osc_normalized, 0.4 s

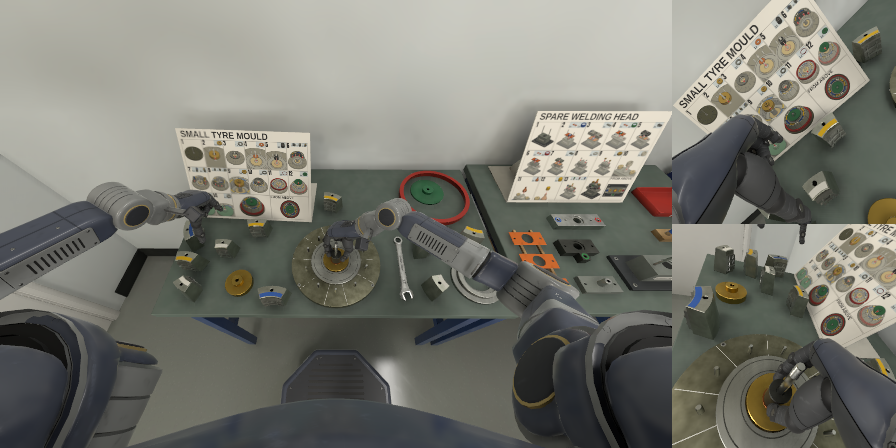R 430 3 65, -25 15 -96, 51 86 0, 26, tips 15 22 125, 24 63 127, 6 63 126, -10 43 55, -22 42 51. L 472 342 172, 0 0 -100, -99 17 0, 63, tips 15 8 124, 15 -97 126, 6 -43 74, -10 -40 66, -21 -39 59. Base. Head 0 56. Camera 105 1 704, 56 0 -83, 0 -100 0

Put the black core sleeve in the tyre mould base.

[0.000, -0.001, -0.006, 0.000, 0.000, 0.000, 0.11, -0.004, -0.058, 0.002, 0.001, 0.088, -0.009, 0.000, 0.081, 0.002, 0.001, -0.008, 0.014, -0.002, -0.006, 0.006, 0.000, 0.000, 0.000, 0.000, 0.000, 0.000, -0.32, 0.000, 0.000, 0.000, 0.000, 0.000, 0.000, 0.000, 0.000, 0.000, 0.000, 0.000, 0.000, 0.000, 0.000, 0.000, 0.000, 0.000, 0.000, 0.000, 0.000]
